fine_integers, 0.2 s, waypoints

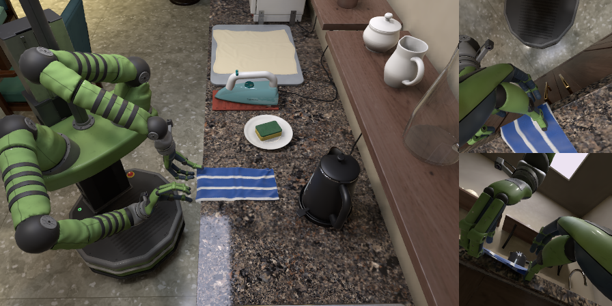R 539 69 4, 67 74 -1, 1 1 100, 43, tips 14 12 146, 23 70 144, 7 70 144. L 479 162 8, 59 52 -61, 41 46 79, 44, tips 15 -11 146, 24 -70 144, 7 -70 144. Camera 1096 -303 991, -45 47 -76, 72 70 1
53885,6850,428,7016,18043,17837,4293,1434,1191,14640,2333,6968,14408,663,7000,14397,47923,16173,827,9562,23274,11046,4358,1462,-1145,14641,2351,-6985,14370,654,-7021,14362

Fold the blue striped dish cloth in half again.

53874,6896,152,6924,17853,17935,4259,1445,1187,14644,2329,6927,14403,657,6917,14389,47938,16183,348,9572,23276,11007,4332,1449,-1142,14643,2347,-6932,14365,651,-7028,14357
